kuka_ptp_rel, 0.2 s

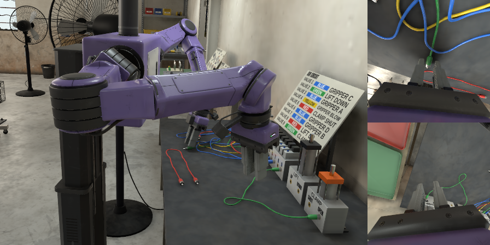R joints 143 91 41 122 -55 -100 18, 427 -360 213, 14 14 -98, -70 72 0, 23. L joints 136 62 3 136 -72 -55 -86, 251 270 33, -26 -14 -96, 49 -87 -1, 23. Torso joints 829. Base. Camera 305 -1079 541, -6 95 -30, 100 8 5

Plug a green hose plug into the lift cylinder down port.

R: PTP_REL {A1 -0.01, A2 -0.05, A3 -0.01, A4 -0.02, A5 0.00, A6 0.04, A7 -0.01}
L: PTP_REL {A1 -1.80, A2 -0.17, A3 0.83, A4 -0.66, A5 -0.85, A6 0.74, A7 0.01}
